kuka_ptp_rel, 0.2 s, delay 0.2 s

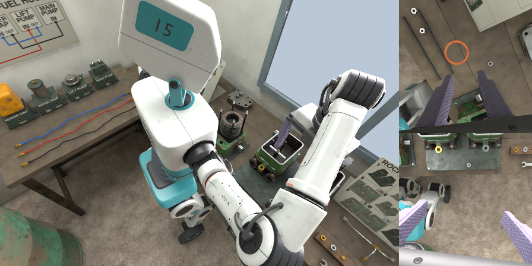R joints 18 129 24 103 -38 115 -152, 247 -365 536, 0 0 -100, 0 -100 0, 128. L joints 118 73 -102 124 -75 97 -47, 351 313 291, 0 -1 -100, 99 -13 0, 42. Torso joints 372. Base. Camera -118 -462 1036, 29 51 -81, 87 -49 1

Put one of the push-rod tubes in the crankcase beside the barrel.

L: PTP_REL {A1 -2.29, A2 5.44, A3 -0.28, A4 -3.06, A5 -3.80, A6 0.00, A7 -10.72}
